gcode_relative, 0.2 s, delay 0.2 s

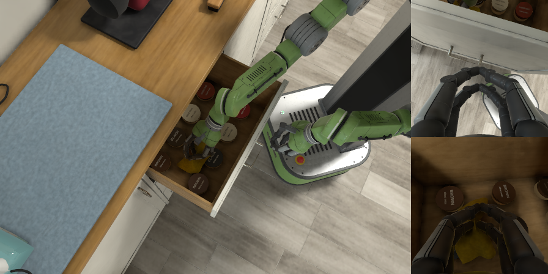R 652 74 672, 55 30 -78, 59 -80 11, 0, tips 18 -3 147, 18 6 148, -18 0 145, -18 -18 146. L 381 135 774, 36 -21 -91, -50 -87 0, 0, tips 18 4 146, 18 -5 146, -18 -5 146, -18 5 146. Camera 693 360 1760, -9 -29 -95, -97 26 1

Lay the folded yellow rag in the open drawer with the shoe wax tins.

T1 G91 G1 X11.9 Y-1.6 Z-11.0 A-0.8 B-1.0 C0.6 S0.0
